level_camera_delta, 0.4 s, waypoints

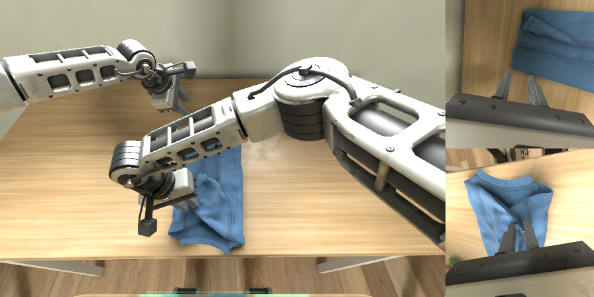R -81 489 179, 34 94 0, -93 34 -17, 17. L -114 424 460, 30 90 32, -5 35 -93, 32. Base. Head 0 54. Camera 1325, 0 81 58, 100 0 0

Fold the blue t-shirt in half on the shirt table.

R502450513503513513503 L500500500500500500500 B500500500
